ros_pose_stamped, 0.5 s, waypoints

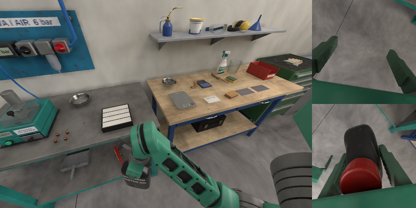R 399 -224 1037, 25 6 -97, 23 -97 0, 57. L 343 25 815, 50 -5 -87, -50 -83 -25, 104. Base. Head -65 40. Camera 235 -77 1552, 32 -70 -64, -91 -42 0
right_pose: {position: {x: 0.3991, y: -0.2240, z: 1.0370}, orientation: {x: -0.985, y: -0.115, z: -0.131, w: 0.015}}
right_gripper: {position: 0.0574}
left_pose: {position: {x: 0.3426, y: 0.0247, z: 0.8151}, orientation: {x: -0.922, y: 0.289, z: -0.254, w: 0.055}}
left_gripper: {position: 0.1040}
base: {forward: 0.0000, left: 0.0000, turn_left: 0.000}
head: {pan: -1.142, tilt: 0.699}

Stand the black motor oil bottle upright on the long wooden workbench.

right_pose: {position: {x: 0.4001, y: -0.2245, z: 1.0393}, orientation: {x: -0.984, y: -0.115, z: -0.132, w: 0.015}}
right_gripper: {position: 0.0475}
left_pose: {position: {x: 0.3440, y: 0.0245, z: 0.8154}, orientation: {x: -0.922, y: 0.289, z: -0.254, w: 0.055}}
base: {forward: -0.0562, left: -0.0542, turn_left: 0.004}
